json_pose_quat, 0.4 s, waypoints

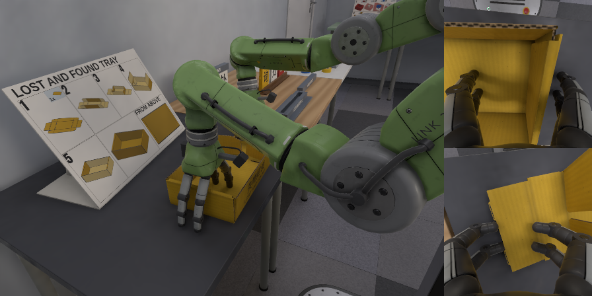R 429 -225 769, -21 20 -96, 20 97 15, 50, tips 19 -37 133, 18 29 130, -18 30 131, -18 -31 131. L 409 87 774, 1 0 -100, -3 100 0, 126, tips 19 74 147, 18 -74 146, -18 -73 147, -18 74 147. Base. Camera 146 481 1169, 43 -76 -49, -88 -46 -5
{"right": {"position": [0.429, -0.225, 0.769], "rotation": [0.114, -0.091, -0.985, -0.089], "gripper": 0.050, "thumb": [0.019, -0.037, 0.133], "index": [0.018, 0.029, 0.130], "middle": [-0.018, 0.030, 0.131], "ring": [-0.018, -0.031, 0.131]}, "left": {"position": [0.409, 0.087, 0.774], "rotation": [0.005, -0.014, 1.000, -0.001], "gripper": 0.126, "thumb": [0.019, 0.074, 0.147], "index": [0.018, -0.074, 0.146], "middle": [-0.018, -0.073, 0.147], "ring": [-0.018, 0.074, 0.147]}, "base": [0.000, 0.000, 0.000]}

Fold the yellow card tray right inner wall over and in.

{"right": {"position": [0.424, -0.220, 0.774], "rotation": [0.199, -0.043, -0.972, -0.114], "gripper": 0.031, "thumb": [0.019, -0.027, 0.130], "index": [0.018, 0.022, 0.128], "middle": [-0.018, 0.022, 0.128], "ring": [-0.018, -0.023, 0.129]}, "left": {"position": [0.406, 0.089, 0.761], "rotation": [-0.001, -0.017, 0.999, 0.034], "gripper": 0.117, "thumb": [0.018, 0.074, 0.147], "index": [0.018, -0.065, 0.149], "middle": [-0.018, -0.070, 0.148]}}
